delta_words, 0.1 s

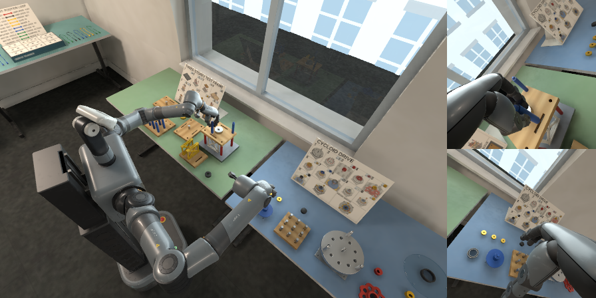R 177 902 473, 0 100 0, 85 0 52, 96, tips 17 -13 122, 29 106 123, 6 107 125, -18 107 121. L -36 946 950, 0 100 -1, -95 -1 -32, 7, tips 17 -32 123, 24 -58 125, 6 -53 124, -14 -43 56. Base. Camera 1207, 2 78 63, 100 -3 0

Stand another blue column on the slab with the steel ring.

R right 0 tipaway 0 L right 42 down 7 near 26 tipaway 0 close 7t501489497i499508497m500504498r500500500 B500500500
